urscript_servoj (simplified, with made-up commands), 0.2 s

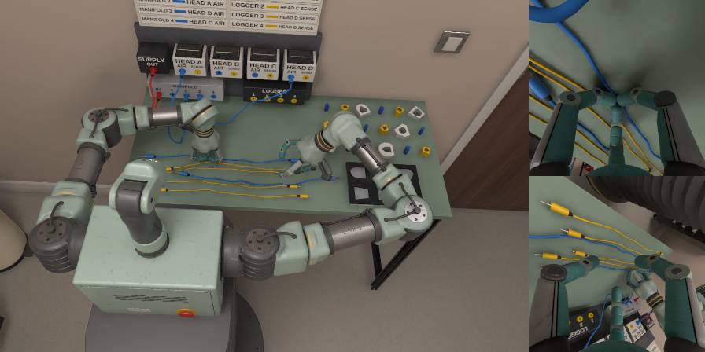R joints 83 78 -76 115 146 -92 -27, 388 -302 1001, 0 55 -84, 0 84 55, 59, tips 0 -37 147, 33 19 146, -32 19 147. L joints 82 6 -92 82 -130 104 42, 500 -42 860, 0 0 -100, 100 -3 0, 4, tips 0 9 133, 8 -5 133, -9 -7 133. Torso joints 346. Base. Camera -302 -198 2035, 53 -3 -85, 2 -100 5
right: servoj([1.4474, 1.3640, -1.3218, 2.0031, 2.5417, -1.6108, -0.4727])
right: rq_move(149)
right: set_thumb([0.000, -0.037, 0.147])
right: set_index([0.033, 0.019, 0.146])
right: set_middle([-0.032, 0.019, 0.147])
left: servoj([1.4368, 0.0999, -1.6050, 1.4306, -2.2685, 1.8140, 0.7372])
left: rq_move(248)
left: set_thumb([0.000, 0.009, 0.133])
left: set_index([0.008, -0.005, 0.133])
left: set_middle([-0.009, -0.007, 0.133])
set_torso([0.346])
set_base([0.000, 0.000, 0.0000])

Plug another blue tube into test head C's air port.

right: servoj([1.4480, 1.3656, -1.3214, 2.0055, 2.5417, -1.6105, -0.4717])
right: rq_move(150)
right: set_middle([-0.032, 0.019, 0.146])
left: servoj([1.4858, 0.1097, -1.5886, 1.4737, -2.2449, 1.8571, 0.7545])
left: rq_move(255)
left: set_thumb([0.000, 0.004, 0.130])
left: set_index([0.002, -0.001, 0.129])
left: set_middle([-0.004, -0.003, 0.130])
set_base([0.000, 0.000, -0.0006])
